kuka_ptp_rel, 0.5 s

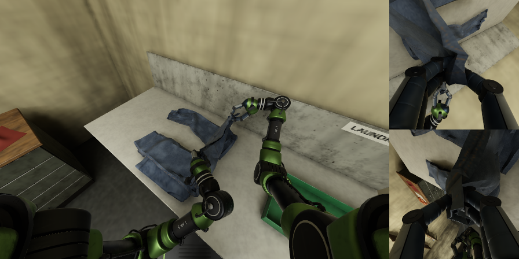R joints 20 38 80 -96 95 -42, 663 -218 283, 1 71 -70, -48 -61 -63, 0, tips 0 -7 145, 12 5 148, -12 5 147. L joints -68 -1 132 -92 -94 -96, 416 -22 282, 84 1 -55, 40 68 62, 0, tips 0 5 145, 12 -7 147, -12 -7 148. Torso joints 620. Base. Head 0 49. Camera 113 0 803, 66 0 -75, 0 -100 0

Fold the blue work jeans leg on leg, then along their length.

R: PTP_REL {A1 -2.81, A2 1.52, A3 -2.79, A4 -1.36, A5 -2.62, A6 -0.97}
L: PTP_REL {A1 4.99, A2 -2.18, A3 2.39, A4 3.27, A5 3.76, A6 -0.22}
SET_base({forward -18.1, left -23.3, turn_left 0.00})
